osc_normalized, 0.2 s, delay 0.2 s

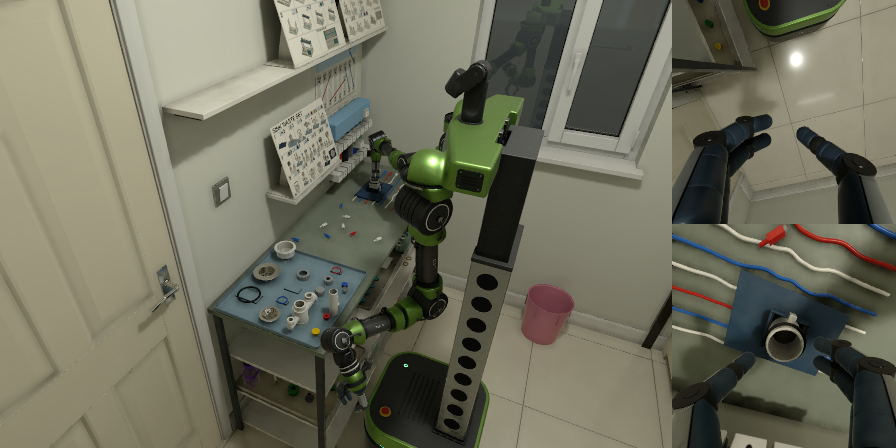R 591 -735 890, 0 0 -100, -42 91 0, 63, tips 0 -40 145, 12 39 147, -12 39 146. L 160 477 765, 0 0 -100, -94 35 0, 26, tips 0 22 146, 12 -21 146, -12 -21 146. Base. Camera -163 1235 1980, 37 -74 -56, -89 -45 0

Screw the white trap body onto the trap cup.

[0.000, 0.032, 0.000, 0.000, 0.001, 0.007, 0.01, 0.000, 0.010, 0.000, 0.000, -0.011, 0.000, 0.000, 0.000, 0.000, 0.000, 0.000, 0.000, 0.000, 0.000, 0.000, 0.59, 0.000, 0.000, 0.000, 0.000, 0.000, 0.000, 0.000, 0.000, 0.000, 0.000, 0.000, 0.000]
